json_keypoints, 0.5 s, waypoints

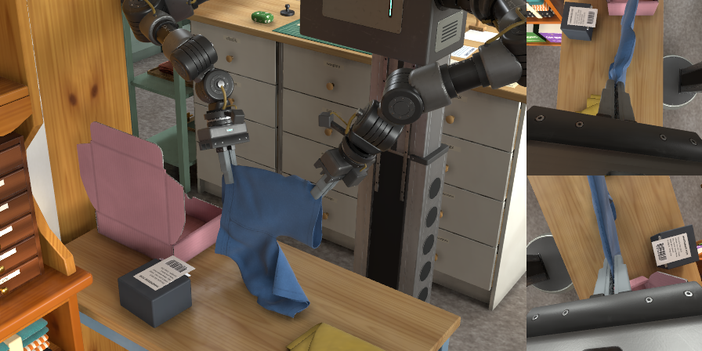R 467 -103 240, 20 40 -89, 98 -11 17, 3. L 499 163 316, 8 -55 -83, -98 12 -17, 3. Base. Camera 1644 979 1109, -67 -57 -47, -64 77 0
{"right": {"points": [442.4, -151.5, 347.5, 455.4, -102.0, 238.3, 478.3, -104.7, 242.3]}, "left": {"points": [489.5, 229.6, 415.6, 488.0, 164.4, 314.3, 510.2, 161.8, 318.2]}, "base": [0.0, 0.0, 0.000]}

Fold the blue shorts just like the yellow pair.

{"right": {"points": [442.9, -151.6, 347.6, 457.6, -102.4, 238.7, 477.1, -104.6, 242.1]}, "left": {"points": [489.8, 229.6, 415.5, 489.5, 164.2, 314.3, 509.1, 161.9, 317.8]}, "base": [0.1, 0.0, 0.000]}
